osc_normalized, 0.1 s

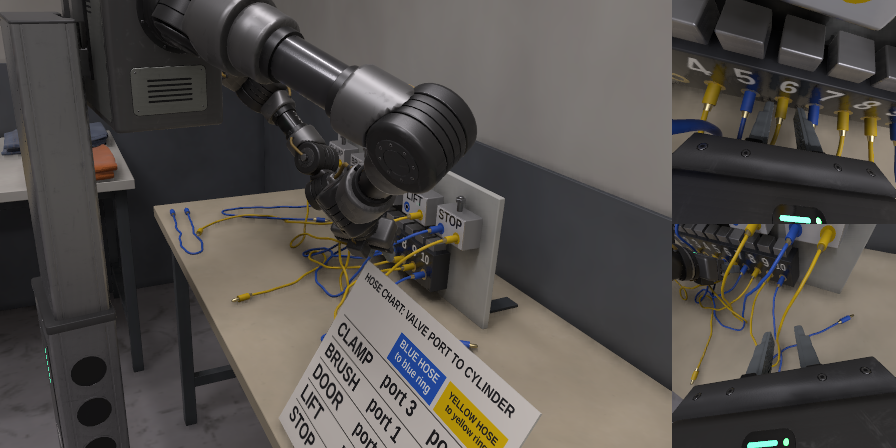R 400 -266 194, 61 35 -71, 50 -87 0, 30. L 588 11 67, 68 -8 -73, -11 -99 0, 30. Base. Camera -239 -1161 687, 48 80 -37, 86 -51 3

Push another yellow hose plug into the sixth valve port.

[0.000, 0.000, 0.000, 0.000, 0.000, 0.000, 0.46, -0.054, 0.006, 0.063, 0.005, 0.003, -0.005, 0.46, 0.000, 0.000, 0.000]
